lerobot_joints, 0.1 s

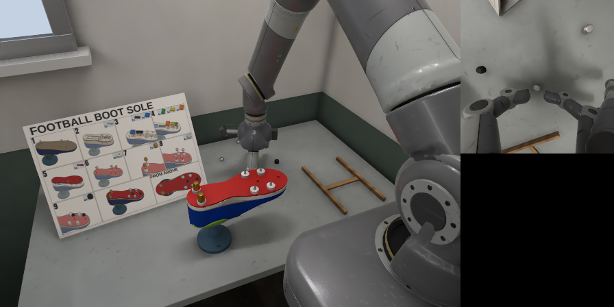R joints 1 48 1 102 -11 34 23, 606 3 41, 0 0 -100, 86 -50 0, 23, tips 0 -24 158, 30 124 157, 0 22 160, -30 124 157. Torso joints 806. Base. Camera -78 331 656, 76 -28 -59, -36 -93 -2
{"j1.pos": 0.9, "j2.pos": 48.4, "j3.pos": 1.5, "j4.pos": 101.8, "j5.pos": -10.8, "j6.pos": 34.5, "j7.pos": 23.2, "grip.pos": 15, "thumb_x.pos": 0.0, "thumb_y.pos": -24.5, "thumb_z.pos": 158.1, "index_x.pos": 30.3, "index_y.pos": 124.0, "index_z.pos": 157.2, "middle_x.pos": 0.0, "middle_y.pos": 21.7, "middle_z.pos": 160.3, "ring_x.pos": -30.3, "ring_y.pos": 124.0, "ring_z.pos": 157.3, "t1.pos": 805.9, "forward.pos": 0.0, "left.pos": 0.0, "turn_left.pos": 0.0}

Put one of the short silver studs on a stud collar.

{"j1.pos": 0.9, "j2.pos": 48.7, "j3.pos": 1.4, "j4.pos": 101.8, "j5.pos": -10.7, "j6.pos": 34.1, "j7.pos": 23.4, "grip.pos": 15, "thumb_x.pos": 0.0, "thumb_y.pos": -24.2, "thumb_z.pos": 157.9, "index_x.pos": 30.3, "index_y.pos": 123.9, "index_z.pos": 157.3, "middle_x.pos": 0.0, "middle_y.pos": 22.2, "middle_z.pos": 160.3, "ring_x.pos": -30.3, "ring_y.pos": 123.9, "ring_z.pos": 157.3, "t1.pos": 805.9, "forward.pos": 0.1, "left.pos": 0.1, "turn_left.pos": 0.0}
